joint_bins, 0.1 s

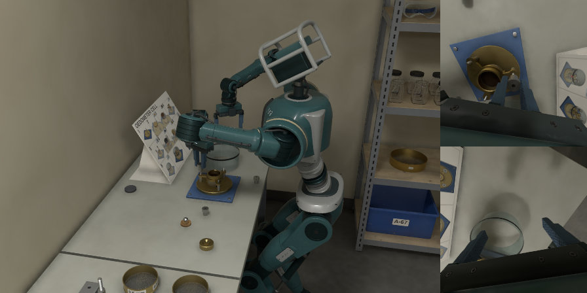R joints 125 57 -125 124 -77 76 -71, 369 -235 141, 0 0 -100, -75 -66 0, 110. L joints 108 27 -111 110 101 -73 148, 399 72 107, 0 0 -100, 94 -35 0, 24. Torso joints 343. Base. Camera -175 1576 989, 28 -85 -45, -95 -30 -1

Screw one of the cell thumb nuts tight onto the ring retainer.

128 128 128 128 128 128 128 255 126 127 127 128 126 129 128 1 128 128 128 128
